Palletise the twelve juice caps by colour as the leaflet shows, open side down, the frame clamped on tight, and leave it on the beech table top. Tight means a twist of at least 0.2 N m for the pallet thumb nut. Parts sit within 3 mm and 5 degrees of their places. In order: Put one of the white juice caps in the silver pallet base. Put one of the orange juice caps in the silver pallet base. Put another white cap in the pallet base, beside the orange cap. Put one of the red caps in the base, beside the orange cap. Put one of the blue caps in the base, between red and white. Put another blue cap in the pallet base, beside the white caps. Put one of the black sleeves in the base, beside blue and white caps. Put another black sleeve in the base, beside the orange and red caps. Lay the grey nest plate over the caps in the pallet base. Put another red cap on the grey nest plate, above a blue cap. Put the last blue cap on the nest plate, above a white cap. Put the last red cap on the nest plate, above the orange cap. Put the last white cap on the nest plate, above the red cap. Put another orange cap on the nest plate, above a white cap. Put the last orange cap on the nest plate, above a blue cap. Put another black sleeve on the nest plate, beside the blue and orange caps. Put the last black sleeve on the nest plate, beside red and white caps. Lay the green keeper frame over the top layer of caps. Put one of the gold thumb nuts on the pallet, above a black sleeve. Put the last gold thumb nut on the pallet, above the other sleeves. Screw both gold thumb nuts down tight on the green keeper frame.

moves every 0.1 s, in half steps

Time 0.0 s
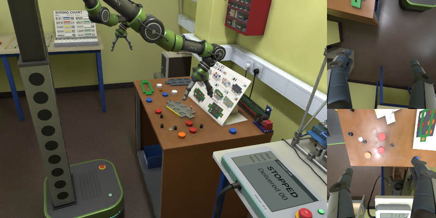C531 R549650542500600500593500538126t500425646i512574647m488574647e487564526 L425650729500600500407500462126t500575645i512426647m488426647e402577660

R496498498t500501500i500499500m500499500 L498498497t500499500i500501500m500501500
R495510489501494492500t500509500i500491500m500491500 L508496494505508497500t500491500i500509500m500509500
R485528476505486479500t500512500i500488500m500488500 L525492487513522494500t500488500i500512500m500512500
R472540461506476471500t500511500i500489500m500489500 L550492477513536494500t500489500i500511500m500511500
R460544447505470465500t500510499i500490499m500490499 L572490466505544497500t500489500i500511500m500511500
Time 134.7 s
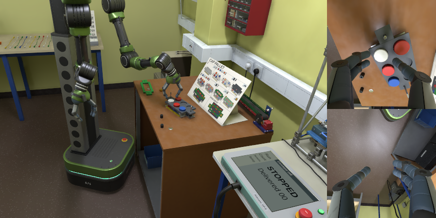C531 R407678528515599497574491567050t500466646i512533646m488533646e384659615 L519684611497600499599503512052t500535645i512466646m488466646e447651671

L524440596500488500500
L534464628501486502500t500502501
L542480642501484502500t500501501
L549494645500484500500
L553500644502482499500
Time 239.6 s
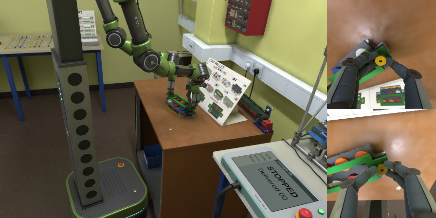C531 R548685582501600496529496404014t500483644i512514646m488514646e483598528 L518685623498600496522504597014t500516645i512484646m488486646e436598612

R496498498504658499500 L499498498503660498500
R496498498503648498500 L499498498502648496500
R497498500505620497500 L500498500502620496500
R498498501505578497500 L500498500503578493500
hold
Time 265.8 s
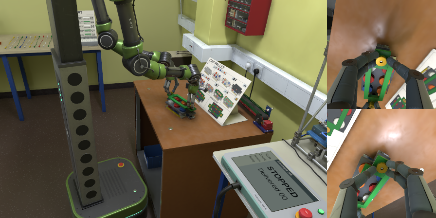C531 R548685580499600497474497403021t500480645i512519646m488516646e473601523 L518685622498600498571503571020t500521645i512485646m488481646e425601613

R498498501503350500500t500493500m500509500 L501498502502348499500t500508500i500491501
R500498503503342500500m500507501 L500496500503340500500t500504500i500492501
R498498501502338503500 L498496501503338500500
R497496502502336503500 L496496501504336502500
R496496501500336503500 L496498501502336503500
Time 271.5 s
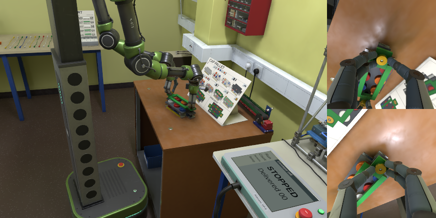C531 R548685580500600496492496400023t500477645i512517646m488518646e475601524 L518685622498600498556503583022t500522645i512481647m488483646e427600612

R497498500504340502500t500493500i500508500 L497496500503340500500t500507500i500494500
R499496498502338503500t500493500i500506500 L499496498503338500500t500506500
R499496498502336503500t500498500i500503500 L499496498503338500500t500501500m500497500
R497496500500336503500i500502500 L499496498501338502500i500499500
R497496500500336503500t500502500 L499496498501336502500
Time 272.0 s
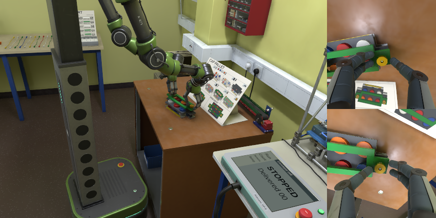C531 R548685579503600499583497445037t500471645i512525646m488525646e491595532 L518685621502600498455503589035t500527645i512475647m488475646e445595611

R494496499498336504500 L497494500500336503500
R496498498498336504500 L496496498500336503500
R496498498497336502500 L496496498498336504500
R497496500497336502500t500501500 L498496497498336504500
R497496500496338501500 L499496498497336502500
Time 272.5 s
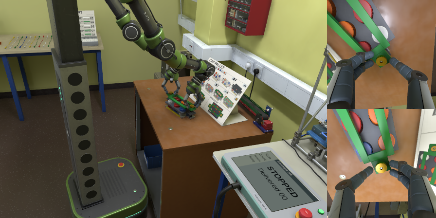C531 R549685579502600502588497548036t500473645i512525646m488526646e499589543 L518685621503600501400503502035t500527645i512475647m488475646e458588616

R498496501497338500500 L500496497498336501500
R497496500497352500500 L502496499497350500500
R497496500497376500500 L499496498497376500500
R499496498497412500500 L499496498497412500500
R499498498497448500500 L499498498497448500500
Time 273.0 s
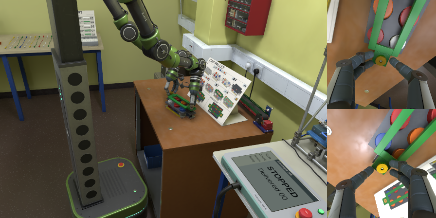C531 R549685580500600503515497599035t500473645i512525646m488526646e492592544 L518685621501600502438502421035t500527645i512475647m488475646e452591620

hold
hold
hold
hold
hold
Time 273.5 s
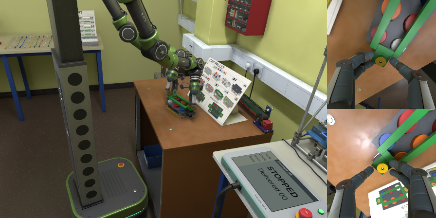C531 R549685580500600502504498600035t500473645i512525646m488526646e491592544 L519685621501600502447502415035t500527645i512475647m488475646e450592621

Rt500505500i500496500m500495500 L497498500t500496500i500505500m500504500
R498496501
Ri500496500 Lt500496500i500505500m500504500
R498498501t500504500i500496500m500495500 Lt500496500i500505500m500504500
Rt500504500i500496500m500495500 Lt500496500i500505500m500504500
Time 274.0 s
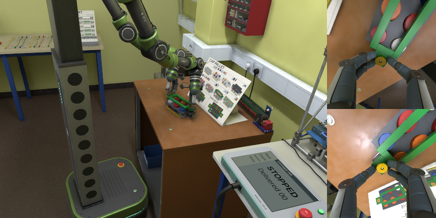C531 R549685580500600502504498600025t500479645i512521646m488520646e491592544 L519685621501600502447502415025t500522645i512480647m488479646e450592621

Rt500504500i500496500m500495500 Lt500496500i500505500m500504500
R497498500t500504500i500496500m500495500 Lt500496500i500505500m500504500
Rt500499500i500499500m500495500 Lt500496500i500505500m500499500
Rt500499500i500501500m500495500 Lt500501500i500505500
Rt500504499i500497499m500498499 Lt500497499i500503499m500504499
Rt500513495i500490497m500492496 Lt500489495i500509496m500510497
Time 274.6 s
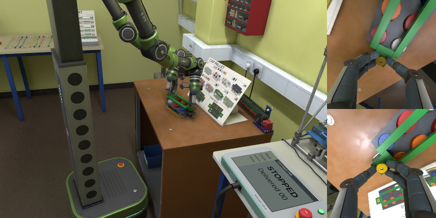C531 R549685580500600502504498600018t500481645i512518646m488514647e491592544 L519685621501600502447502415017t500518645i512486647m488482646e450592621

Rt500514495i500489497m500491496 L497500500t500487495m500511497
R497498500500506500500t500516494i500488496m500488496 Lt500485494i500511495m500512496
R497498500500540500500t500515494m500489496
R496496498500582500500
R496496498500614500500t500516493i500487495m500488495
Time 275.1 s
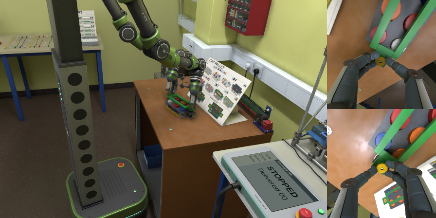C531 R549685580500600502527498596015t500483645i512517646m488513646e493591545 L519685621501600502447502415015t500517644i512487646m488483646e450592621

R496496498500632500500t500518492i500485494m500487494
R494496499500638500500t500520491i500484494m500486494
R494496499498634501500m500486494
R494496499498600501500
hold
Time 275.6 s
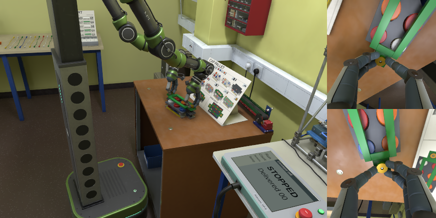C531 R548685579502600500588498547014t500484645i512517646m488512646e499589544 L519685621501600502447502415015t500517644i512488646m488483646e450592621

R497496500
hold
Rt500520491i500483493
hold
R497496500500510500500
R497496500500544500500
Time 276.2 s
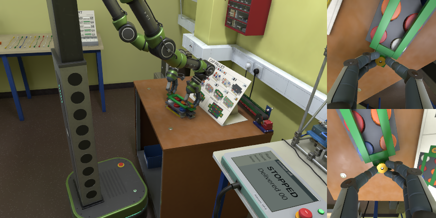C531 R548685579502600500591498540014t500484644i512517646m488512646e500589543 L519685621501600502447502415015t500517644i512488646m488483646e450592621

R496496501500580500500
R497496500500576500500
R497496500500552500500
hold
hold
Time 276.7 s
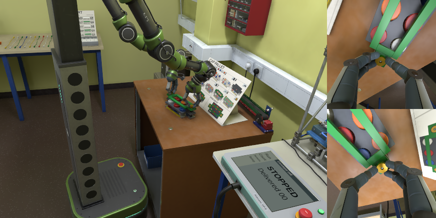C531 R548685580502600500600498505014t500484645i512517646m488512646e498590540 L519685621501600502447502415015t500517644i512488646m488483646e450592621

hold
hold
R498498501502546499500
R498498501502580499500
R497498500500582500500
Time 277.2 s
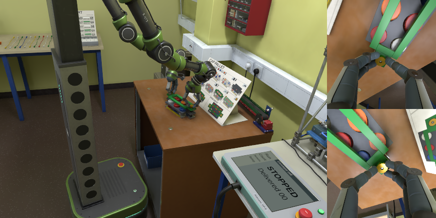C531 R548685580502600500599498488014t500484645i512517646m488512646e497592538 L519685621501600502447502415015t500517644i512488646m488483646e450592621

R497496500
Li500511495m500513495
Lt500483493i500513494m500515494
Lt500485494i500511495m500514495
Lt500487495i500510496m500512496
